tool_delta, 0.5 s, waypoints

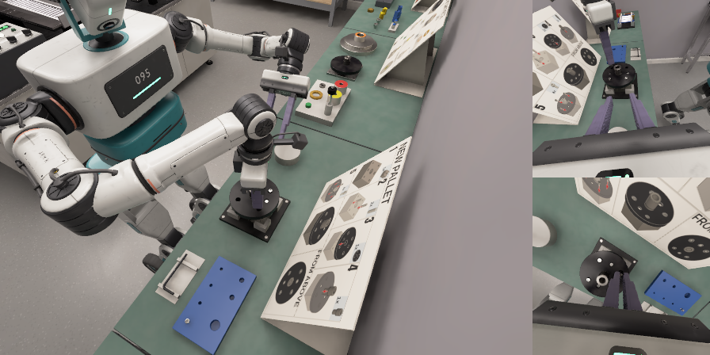R -27 577 378, -1 100 -1, -7 -1 -100, 8. L 11 548 580, -25 62 -75, -95 0 32, 40. Base. Camera 695, -1 79 61, 100 1 0

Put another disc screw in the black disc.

R501499510501501500492 L500500500
